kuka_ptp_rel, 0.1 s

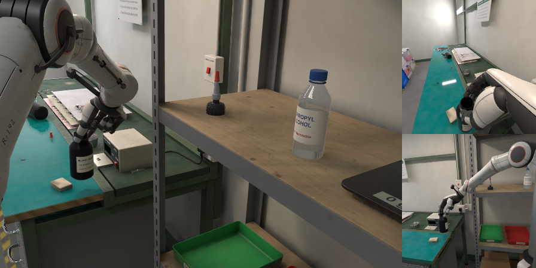R joints -98 47 71 49 37 -41, -217 774 203, -56 -7 -83, -14 99 2, 32, tips 22 39 176, 34 92 178, 9 93 177, -14 61 79, -31 60 72. Torso joints 530. Camera 368 -183 625, -20 91 -36, 97 23 3

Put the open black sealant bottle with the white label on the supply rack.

PTP_REL {A1 1.03, A2 -2.68, A3 3.22, A4 1.22, A5 1.44, A6 -3.74}
GRIP(17.1)
